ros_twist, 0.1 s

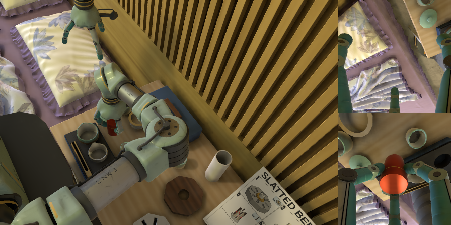R 413 91 886, 0 0 -100, -89 -46 0, 37, tips 0 -27 145, 22 13 146, -23 13 146. L 469 360 1023, 0 0 -100, 0 -100 0, 142, tips 0 82 147, 71 -41 147, -71 -41 147. Camera 182 -389 1741, 41 40 -82, 81 -57 13

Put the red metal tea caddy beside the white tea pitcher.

right_twist: {linear: {x: -0.061, y: -0.085, z: 0.004}, angular: {x: 0.00, y: 0.00, z: 0.00}}
right_gripper: {position: 0.022}
right_thumb: {thumb_x: 0.000, thumb_y: 0.000, thumb_z: 0.000}
right_index: {index_x: 0.000, index_y: 0.000, index_z: 0.000}
right_middle: {middle_x: 0.000, middle_y: 0.000, middle_z: 0.000}
left_twist: {linear: {x: 0.000, y: 0.000, z: 0.000}, angular: {x: 0.00, y: 0.00, z: 0.00}}
left_gripper: {position: 0.142}
left_thumb: {thumb_x: 0.000, thumb_y: 0.000, thumb_z: 0.000}
left_index: {index_x: 0.000, index_y: 0.000, index_z: 0.000}
left_middle: {middle_x: 0.000, middle_y: 0.000, middle_z: 0.000}
